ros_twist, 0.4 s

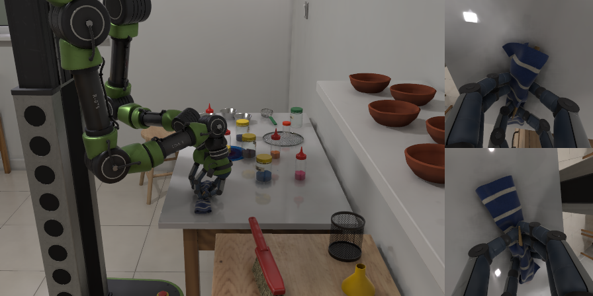R 343 -5 24, -42 -2 -91, -90 16 41, 0, tips 0 -7 142, 12 6 145, -12 7 145. L 341 54 18, -5 -18 -98, 100 7 -7, 25, tips 0 21 144, 12 -21 146, -12 -21 146. Base. Camera 507 -1347 728, -7 93 -37, 100 7 -1

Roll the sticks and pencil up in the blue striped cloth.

right_twist: {linear: {x: 0.000, y: -0.002, z: 0.017}, angular: {x: 0.00, y: 0.00, z: 0.00}}
right_gripper: {position: 0.000}
right_thumb: {thumb_x: 0.000, thumb_y: -0.003, thumb_z: 0.003}
right_index: {index_x: 0.000, index_y: 0.003, index_z: 0.002}
right_middle: {middle_x: 0.000, middle_y: 0.003, middle_z: 0.003}
left_twist: {linear: {x: 0.000, y: 0.000, z: 0.000}, angular: {x: 0.00, y: 0.00, z: 0.00}}
left_gripper: {position: 0.024}
left_thumb: {thumb_x: 0.000, thumb_y: 0.000, thumb_z: 0.000}
left_index: {index_x: 0.000, index_y: 0.000, index_z: 0.000}
left_middle: {middle_x: 0.000, middle_y: 0.000, middle_z: 0.000}
cmd_vel: {linear: {x: 0.000, y: 0.000}, angular: {z: 0.000}}
